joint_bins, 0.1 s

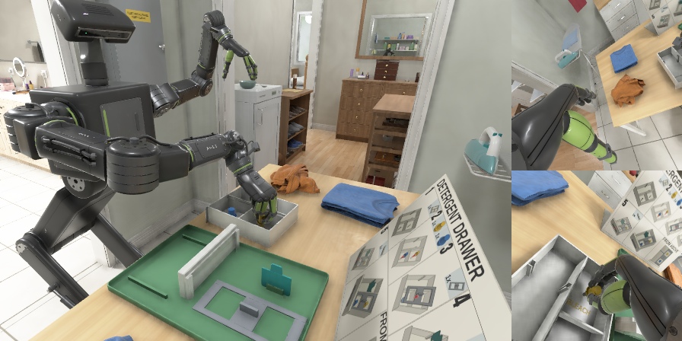R joints 85 13 -95 91 49 -89 97, 531 -5 54, -1 -2 -100, 96 -28 -1, 8, tips 16 35 124, 24 57 125, 6 59 125, -10 43 56, -22 42 51. L joints 130 85 -67 110 99 -114 26, 299 420 394, 0 0 -100, -100 0 0, 96, tips 15 12 123, 21 -106 124, 4 -106 125, -13 -107 122, -28 -104 102. Torso joints 352. Base. Camera 720 -675 487, -28 88 -39, 95 31 2

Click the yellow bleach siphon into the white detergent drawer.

126 128 127 127 126 129 129 0 128 128 128 128 128 128 128 128 128 128 128 128 128 128 128 128 128 128 128 128 128 128 255 128 128 128 128 128 128 128 128 128 128 128 128 128 128 128 128 128 128 128
